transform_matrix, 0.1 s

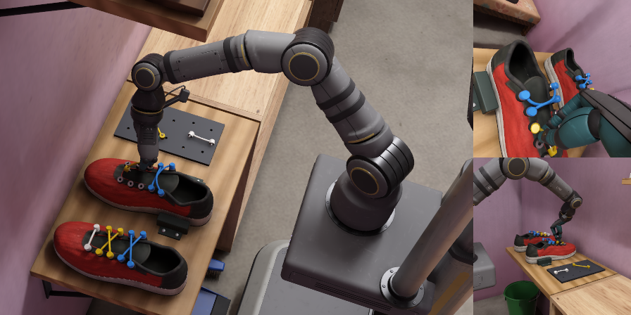R 517 61 99, 15 -9 -98, -36 92 -14, 0, tips 13 33 105, 14 44 106, 5 37 59. Base. Camera 217 901 1515, 7 -54 -84, -95 -30 11
matrix: -0.921 -0.358 0.154 0.517 -0.374 0.923 -0.087 0.061 -0.111 -0.138 -0.984 0.099; gripper: 0.000; thumb: 0.013 0.033 0.105; index: 0.014 0.044 0.106; middle: 0.005 0.037 0.059
base: 0.000 0.000 0.000

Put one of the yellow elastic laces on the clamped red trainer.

matrix: -0.921 -0.358 0.155 0.516 -0.374 0.923 -0.088 0.063 -0.111 -0.138 -0.984 0.098; thumb: 0.013 0.040 0.103; index: 0.015 0.039 0.104
